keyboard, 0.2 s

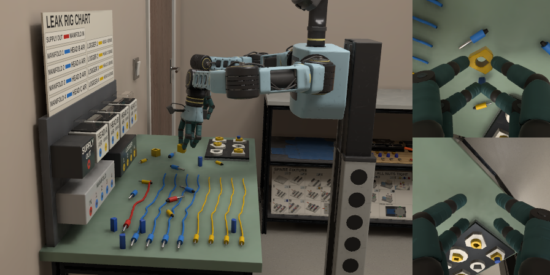R -17 448 2052, 0 100 0, 76 0 65, 34, tips 19 -25 131, 19 25 131, -19 25 131, -19 -25 131. L -54 459 1656, -14 99 -5, -31 0 95, 24, tips 19 19 130, 19 -22 131, -19 -6 126, -19 6 127. Base. Camera 542, 0 25 97, 100 -2 0

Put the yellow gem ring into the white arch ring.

R> x1 L> d41 f1 w42 e8 x15
